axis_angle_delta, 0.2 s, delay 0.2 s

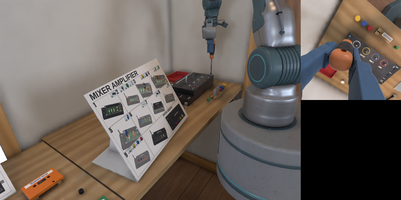R 410 -407 1023, 1 -9 -100, -31 95 -9, 31. Base. Camera -46 691 1282, 58 -69 -43, -78 -62 -7

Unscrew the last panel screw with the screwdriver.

position: -0.9 -0.2 -0.3; rotation: 0.00 0.10 1.00 56.1; gripper: 2.2
base: 0.0 0.0 0.0
